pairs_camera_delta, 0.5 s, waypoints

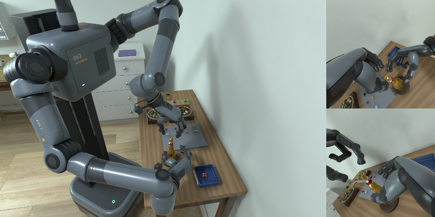R 44 177 758, -28 -34 90, 96 -17 23, 56, tips 17 10 123, 27 83 125, 6 83 124, -13 40 67. L 30 94 733, 0 81 59, -99 -8 11, 40, tips 17 -19 123, 26 -75 125, 6 -75 125, -13 -40 67. Base. Camera 1441, 0 -81 -59

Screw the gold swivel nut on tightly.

R: position x=+16 y=-5 z=-71 rotation rx=+0.0 ry=+0.0 rz=-0.1 grip=+1 thumb thumb_x=+0 thumb_y=+0 thumb_z=+0 index index_x=+0 index_y=+0 index_z=+0 middle middle_x=+0 middle_y=-1 middle_z=+0 ring ring_x=+0 ring_y=+0 ring_z=+0 | L: position x=-24 y=-43 z=-16 rotation rx=+0.3 ry=-16.8 rz=-12.4 grip=+1 thumb thumb_x=+0 thumb_y=+0 thumb_z=+0 index index_x=+0 index_y=+0 index_z=+0 middle middle_x=+0 middle_y=+0 middle_z=+0 ring ring_x=+0 ring_y=+0 ring_z=+0 | base forward=+0 left=+0 turn_left=+0.0
